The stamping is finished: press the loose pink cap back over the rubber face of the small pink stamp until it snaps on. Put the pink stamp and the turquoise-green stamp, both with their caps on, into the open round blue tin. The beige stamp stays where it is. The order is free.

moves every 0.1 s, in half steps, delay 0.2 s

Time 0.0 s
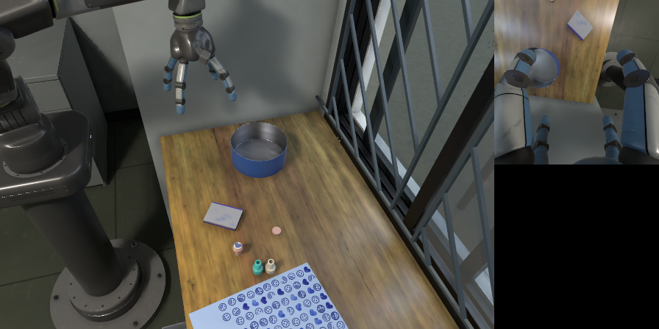C547 R473625426505599487407510536150t500414647i586500647m500586647r414500647e392567385

hold
Ri503500499r497500499
Ri511500495r489500495
Ri517500491r483500491
Ri521500487r479500487
Ri517500489r483500489
Ri511500492r489500492
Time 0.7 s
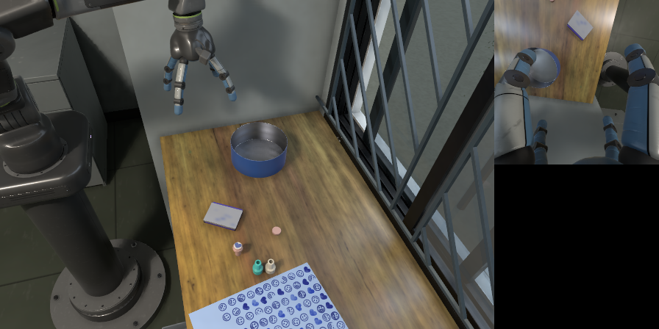C547 R473625426505599487407510536150t500414647i601500639m500586647r399500639e392567385

Ri507500494r493500494
hold
Rt500501500
R507508493500496500500t500502500m500499500
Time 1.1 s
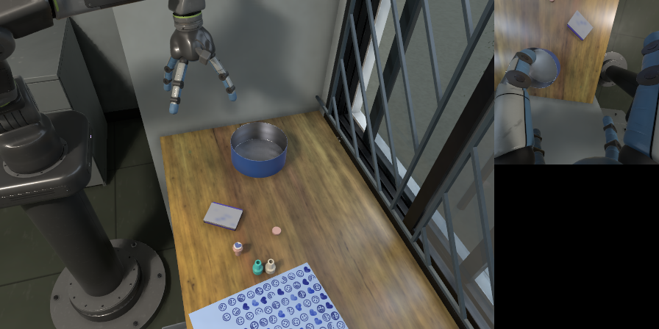C547 R473625426505599487407510536150t500414647i613500630m500586647r387500630e392567385

R518518481501490501500t500505502i498500502m500493503r502500502
R534538461503482503500t500502500i501500500m500498500r499500500
R552556442504472504500t500507499m500494499
R568572424504464504500t500509499m500492499
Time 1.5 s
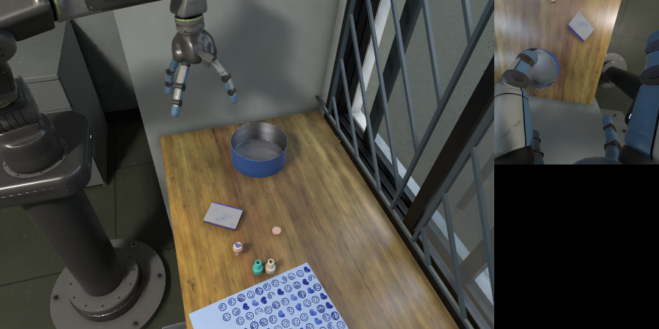C547 R474627425505599488406509533149t500417648i613500630m500583648r387500630e393568385

R579584413504460504500t500510499m500491499
R585592407504456504500t500508500m500490500
R587594404506454505500t500506500m500490500
R589596402506454505500t500505500m500489500
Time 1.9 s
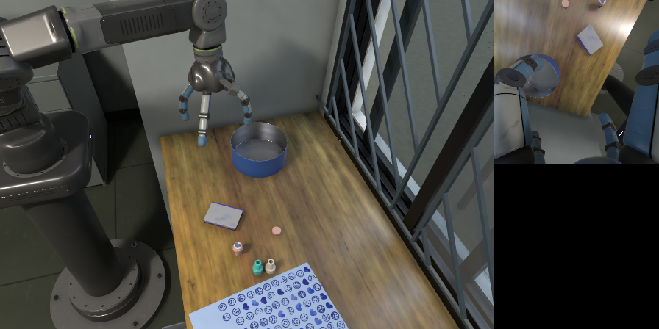C547 R485638413505600491401506515129t500428647i615500629m500573647r385500629e399576378

R589596402506454505500t500506500m500489500
R589596402504454504500t500507500m500489500
R587596401504454504500t500507500m500489500
R582598407504456504500t500507500m500489500
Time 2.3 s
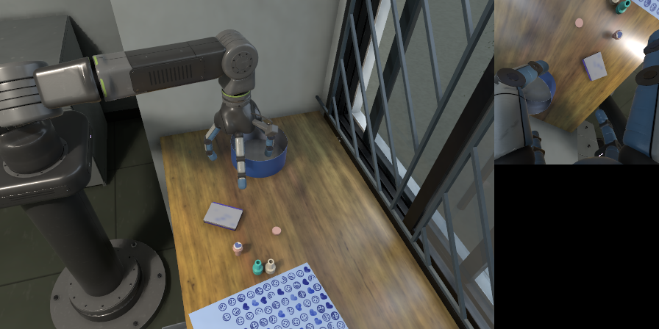C547 R499653398503600496401502490109t500435647i615500629m500560647r385500629e409590373

R575598417503462503500t500507500m500488499
R564596434503468503500t500508500m500488495
R552586450501478501500t500508500m500488491
R541582465500484500500t500510500m500488488
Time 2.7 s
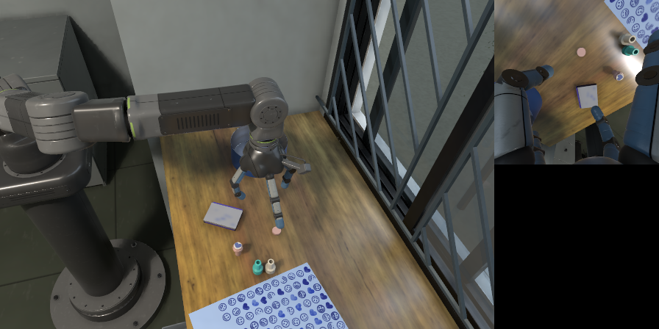C547 R513670382500600500406500465083t500446647i615500629m500545646r385500629e421609375

R532578475t500512495m500488490e531548529
R526572484500494500500t500512492m500489494
R518562490t500511489m500496498
R514546494t500512490m500496499
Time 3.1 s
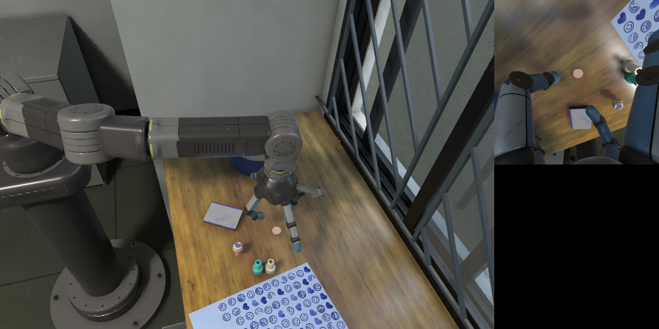C547 R518681378500600500409500459057t500458644i615500629m500531634r385500629e426616378

Rt500510494
R503512500t500507497
Rt500502501
R500502500t500495503i498500502m500495498r502500502
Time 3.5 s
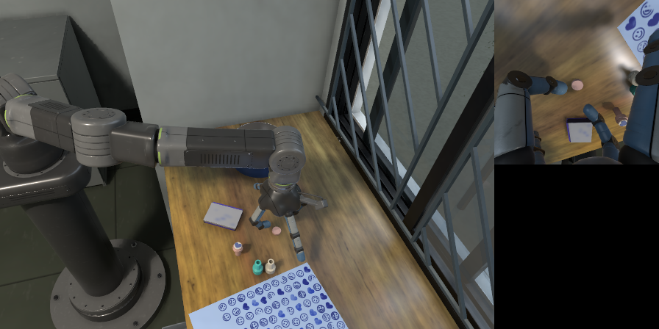C547 R520688377499600500409500458037t500473633i615500629m500526632r385500629e429622381

Rt500494501i499500500m500499500r501500500
Rt500502498
R500508500t500506497i501500499r499500499
R500520497i504500496r496500496
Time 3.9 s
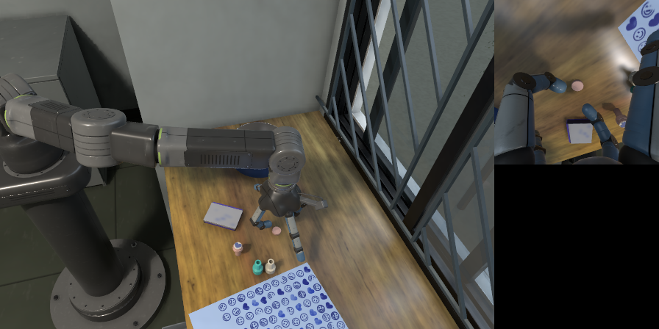C547 R520689377500600500409500458039t500468635i613500631m500524632r387500631e429622381

R500532497t500503500i504500496r496500496
R500540497e500506500
R500540500i504500496r496500496
R500534500i504500496r496500496
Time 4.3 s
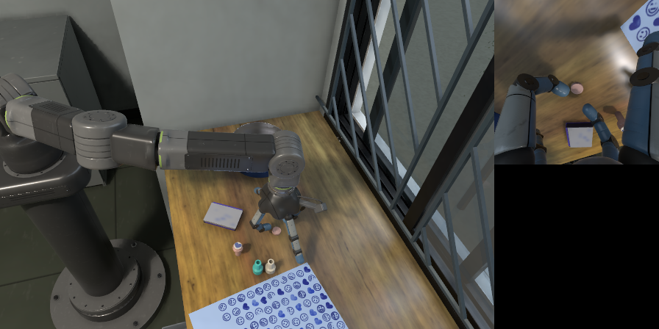C547 R520692376500600500409500458033t500475633i612500632m500525632r388500632e429623381

R500528500
R500522500
R500514500
R500508500
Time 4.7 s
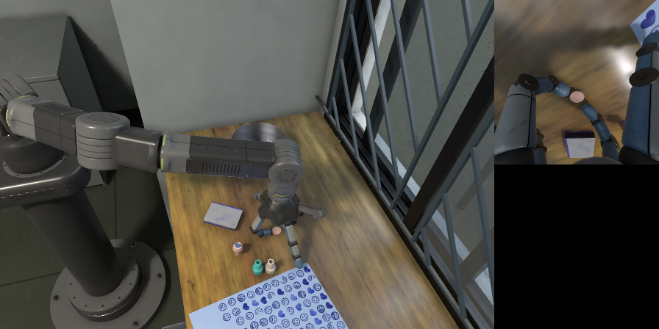C547 R520697376500600500409500458033t500475633i612500632m500525632r388500632e430624381

hold
Rt500503500i503500497m500497500r497500497
Rt500505500m500495500
hold
Rt500504500m500495500
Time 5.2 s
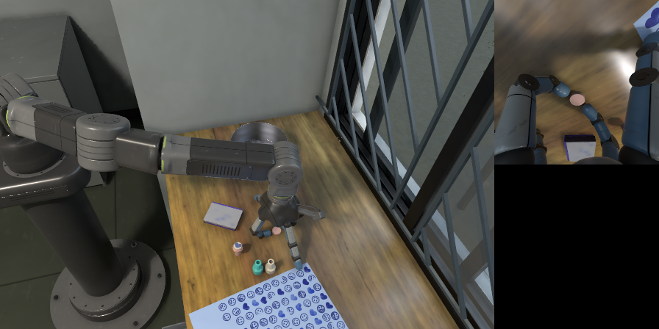C547 R520698377500600500409500458032t500476632i611500632m500524632r389500632e430625381

Rt500503500m500496500
Rt500503500m500496500
Rt500500499i503500497m500498499r497500497
Rt500503498i500501500m500495497r499500500
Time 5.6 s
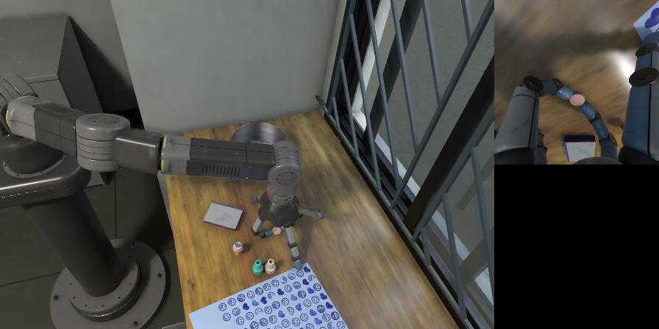C547 R520698376500600500409500458021t500481632i611500632m500519632r389500632e430625381

Ri497500502m500494497r503500502
Ri495500504r505500504
R500502500500500500500i494500505m500496498r506500505
Rm500496498r506500505
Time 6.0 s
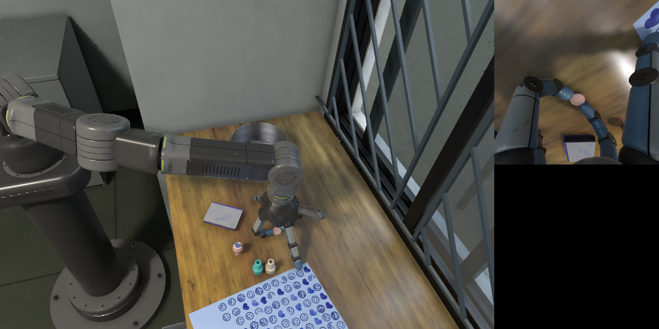C547 R520698376500600500409500458018t500482632i611500633m500517632r390500633e430625381

R499504501i495500504
hold
hold
R499498501
R499492501
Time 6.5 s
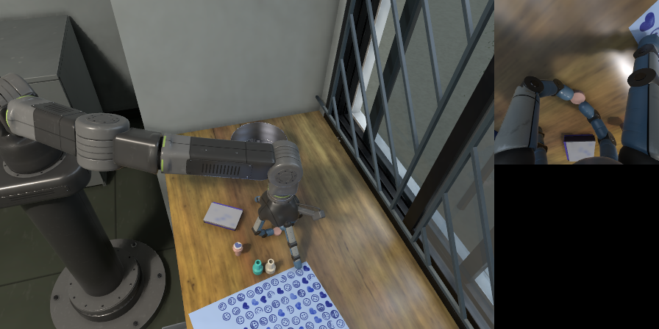C547 R520698376500600500409500458017t500483632i608500635m500516632r392500635e429624381

R500484500
R500478500
R500466500
R500452500
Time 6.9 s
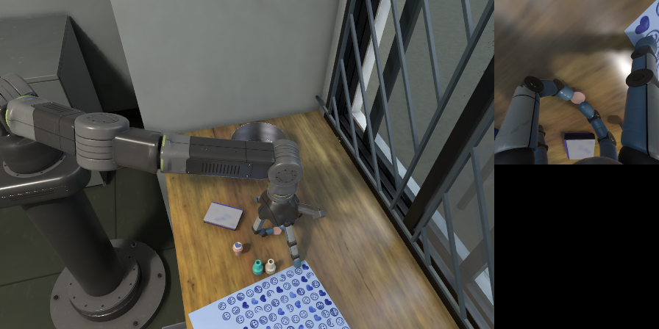C547 R520697376500600500409500458017t500483632i604500638m500516631r396500638e429624381

R499436499
R493426496
R473430482e472448471
R452444469
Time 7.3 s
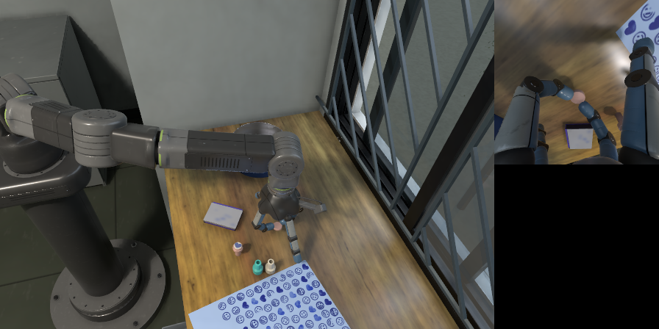C547 R520689376500600500409500458017t500483632i604500638m500516631r396500638e429620381

R431464451
R416484446
R409496442
R412502445
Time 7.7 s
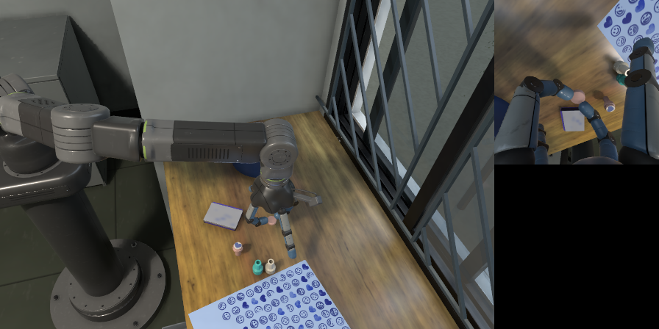C547 R514681373500600500409500458017t500483632i604500638m500516631r396500638e423613374

R425504451e429470447
R442502462
R464502477
hold
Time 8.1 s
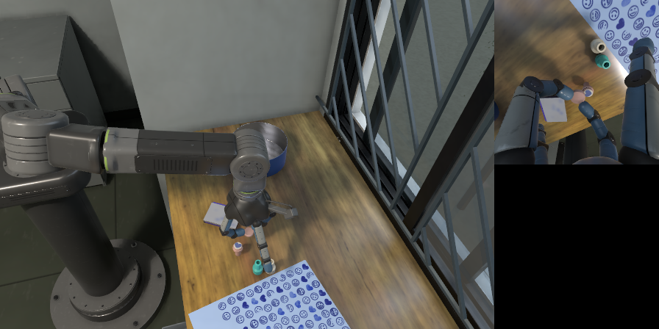C547 R499681363500600500409500458017t500483632i604500638m500516631r396500638e407606361

hold
hold
hold
R499510499500500497500
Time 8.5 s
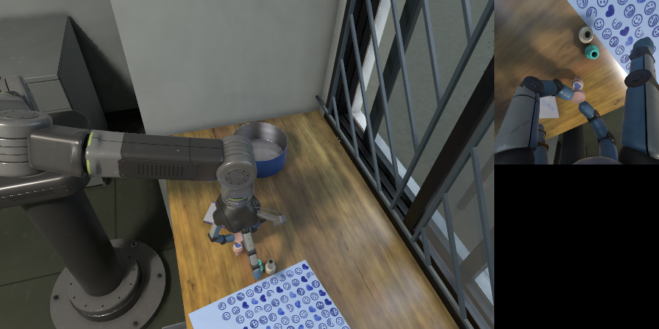C547 R496681361500600500409500458017t500483632i604500638m500516631r396500638e405605360

R497522500500500494500
R496530502501500493500
R496532502
R499528499501500496500
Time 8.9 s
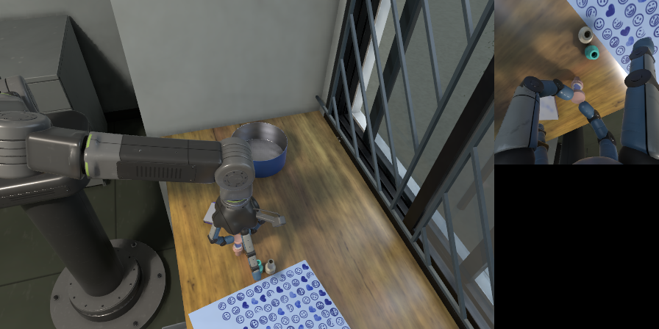C547 R496682361502600500409501458017t500483632i604500638m500516631r396500638e405606359

R500524500500500497500
R500518500
R500514500
R500510500
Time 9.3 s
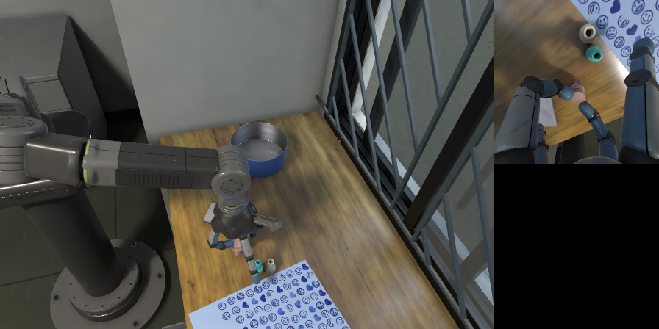C547 R496687361504600500409504458017t500483632i604500638m500516631r396500638e403607358

R500508500
R500508500
R500508500
R500508500
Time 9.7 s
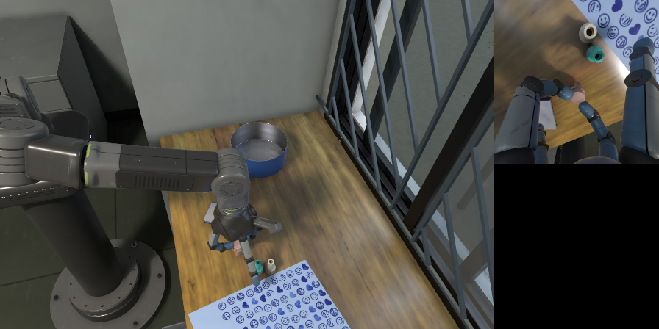C547 R496689361504600500409504458017t500483632i604500638m500516631r396500638e403608357

R500508500
R500508500
R500508500
hold
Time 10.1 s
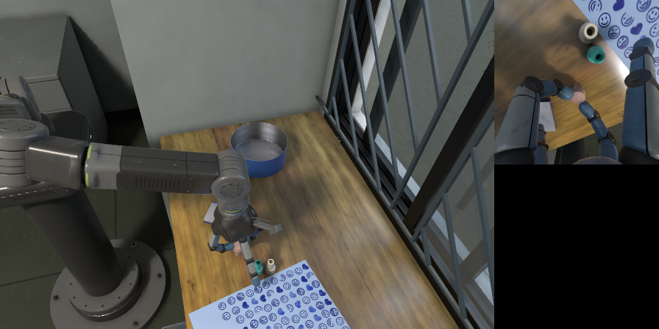C547 R496690361504600500409504458017t500483632i604500638m500516631r396500638e404609357

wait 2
R500500500
R500494500
R500490500
R500486500t500502500
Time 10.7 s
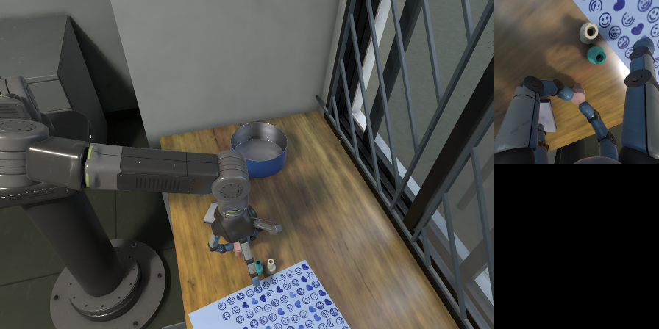C547 R496690361504600500409504458017t500483631i604500638m500516631r396500638e404609357

hold
Ri501500499r499500499
Rt500503498
hold
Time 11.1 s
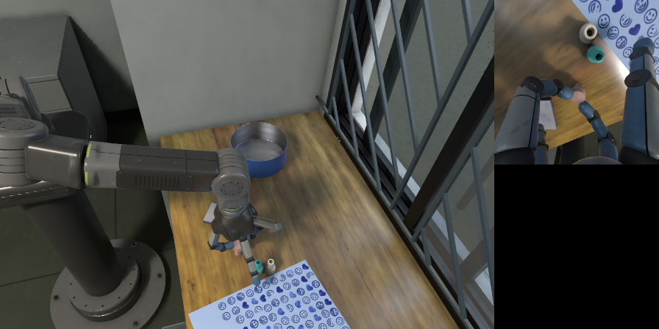C547 R496688361504600500409504458017t500482632i604500638m500516631r396500638e403608357

hold
R499504499505500494500
R499508499511500491500i503500498m500496498r497500498
R499510499
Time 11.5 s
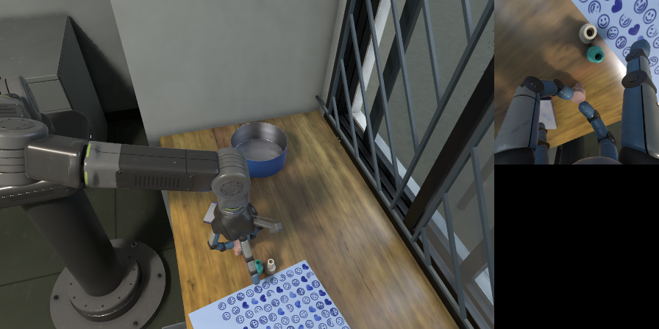C547 R496688361504600500409504458017t500483632i601500640m500516632r399500640e403608357

R500508500507500496500i502500498r498500498
hold
R500504500m500497499
Rt500501500i500500501m500499500r498500499
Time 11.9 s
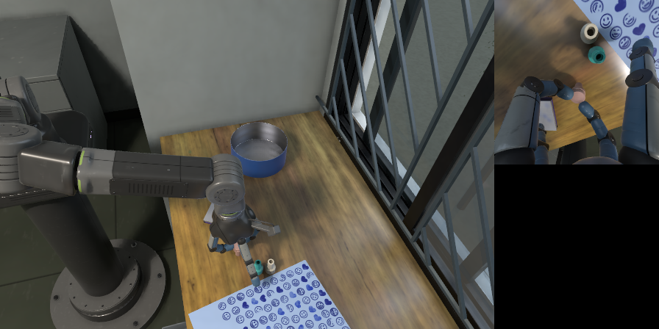C547 R496689361508600505410509458017t500483632i603500639m500516632r398500639e401609355

R500502500t500499500i498500502m500501500
Rt500498500
Rt500497500i500500501m500503500
Rt500497500i501500499m500503500
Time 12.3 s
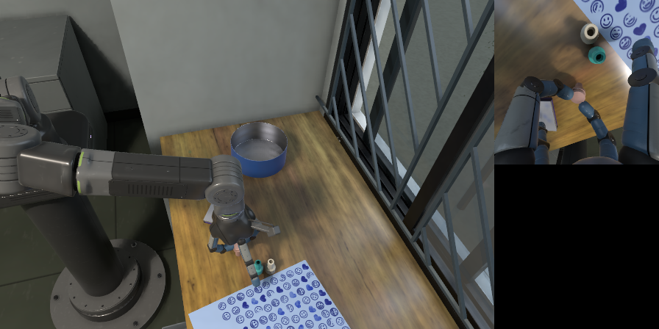C547 R496690361508600505410510458018t500482632i603500639m500516632r399500640e401610355

Rt500494500i503500498m500507500r496500497
Rt500494500i508500494m500507500r494500496
Rm500506501r495500496
Ri505500496r491500493
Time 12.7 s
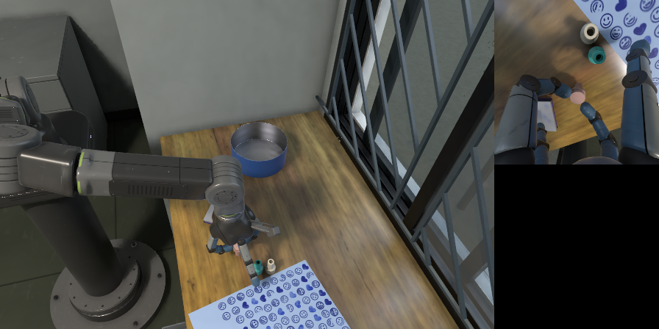C547 R496690361508600505410510458028t500477632i602500639m500521632r398500639e401610355

Ri504500496r491500493
Ri504500497
Ri508500493m500501500
Rr497500497
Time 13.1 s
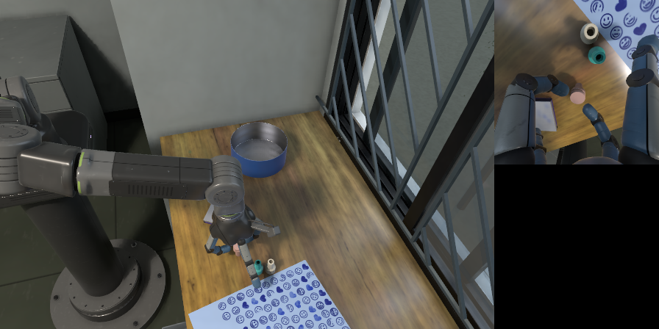C547 R496690361508600505410510458035t500474632i607500635m500525632r388500632e401610355

Ri504500496
Ri504500497
Rr497500497
R500498500
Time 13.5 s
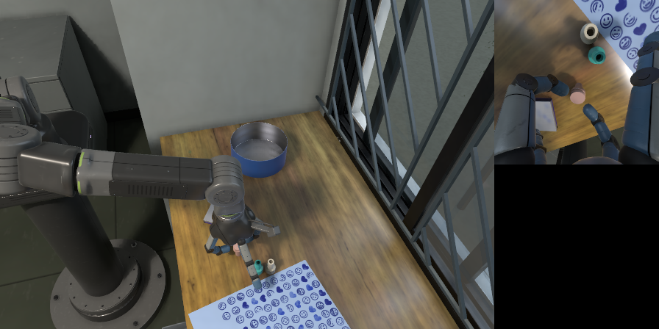C547 R496690361508600505410510458036t500474632i612500632m500526632r388500631e401610355

R500484500499500499500i501500499
R500466500498498496500
R501458499494498486500e470462497
R501456499489496473500
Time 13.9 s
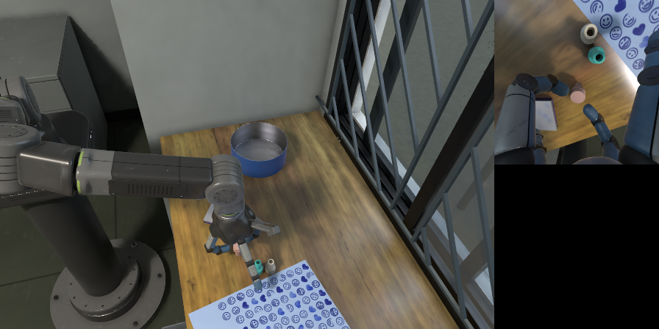C547 R496688361509599505410510458036t500474632i615500629m500526632r388500631e400609355

R503464500485494467500
R504468498482492461500
R504472498482492458500
R504474498482492458500
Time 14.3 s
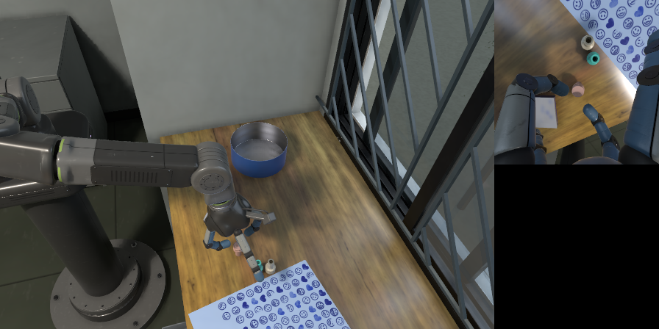C547 R497682360522598499412519456036t500474632i615500629m500526632r388500631e395603354

R503476500483492457500
R503476500483492460500
R501478501486492462500
R501482501488494469500
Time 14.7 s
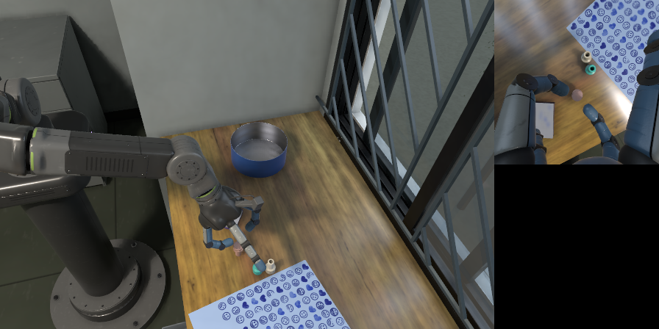C547 R498677360546588490422535448036t500474632i614500629m500526632r388500631e383595353

R501488501492496479500
hold
hold
R500500500
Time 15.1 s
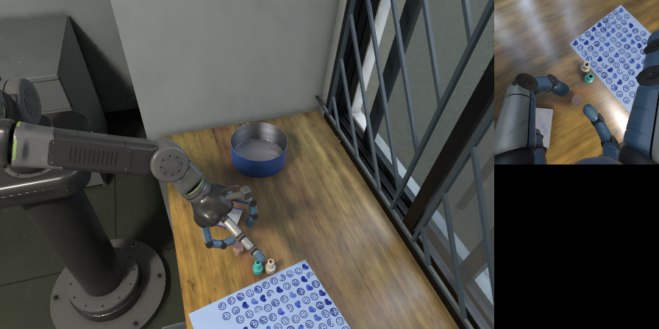C547 R499675360558580487428542444036t500474632i614500629m500526632r388500631e378592353

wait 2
Rt500500501
Rt500493506i496500503m500507506r501500500
Rt500480513i487500510m500525515r510500507
Rt500455515i478500514m500543515r519500512
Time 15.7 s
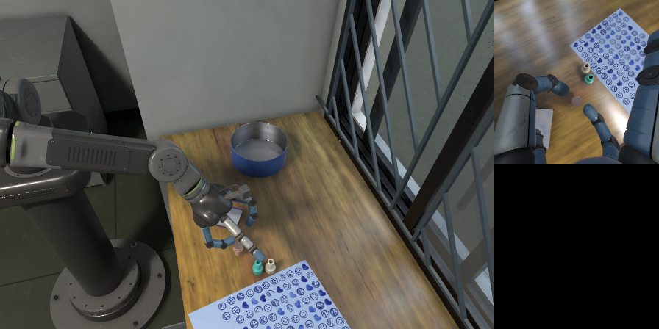C547 R499675360558580486429542444036t500474633i614500629m500526633r388500632e378592353

Rt500451509i476500514m500550508r521500511
Rt500466501m500534501
Rt500482497m500520497
hold
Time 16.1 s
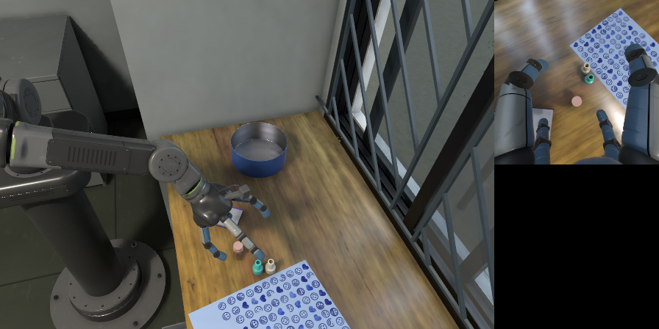C547 R499675360558580486429542444132t500425650i592500644m500574649r411500646e378592353

Rt500496499
Rt500504499i496500500m500498499r503500500
R500504500t500511500i491500500m500492500r508500500
R500510500t500512500i488500500m500488500r512500500
R500518500t500510500i489500500m500489500r511500500
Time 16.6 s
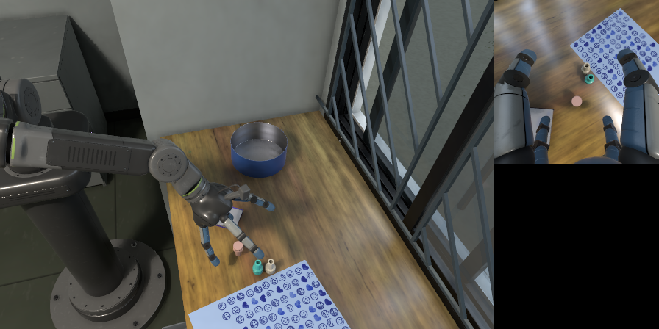C547 R499675360558580486429542444150t500417647i584500647m500583647r416500647e378592353

R500526500t500506500i489500500m500489500r511500500
R500530500t500505500i489500500m500489500r511500500
R500534500t500504500i489500500m500489500r511500500
R500534500t500505500i489500500m500489500r511500500
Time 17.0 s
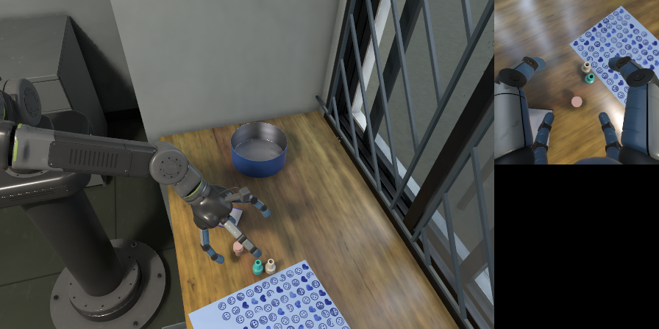C547 R499677360558580487429543444125t500429647i571500647m500571647r429500647e379592353

R500532500t500507500i489500500m500489500r511500500
R500530500t500508500i489500500m500489500r511500500
R500526500t500509500i489500500m500488500r511500500
R500522500t500509500i488500500m500488500r512500500
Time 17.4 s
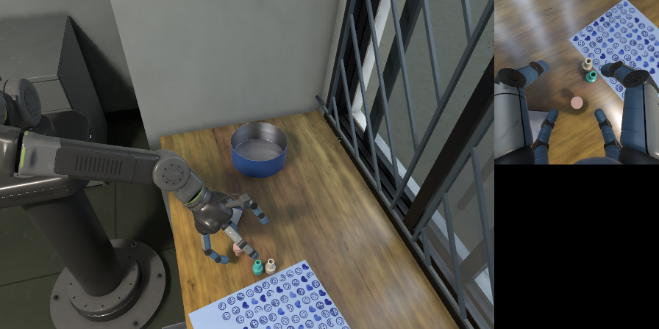C547 R499682360558580487429542444105t500436647i558500647m500557647r442500647e380595352

R500518500t500508500i488500500m500488500r512500500
R500514500t500508500i488500500m500488500r512500500
R500510500t500511500i493500500m500494500r507500500
Rt500512500i494500500m500494500r506500500
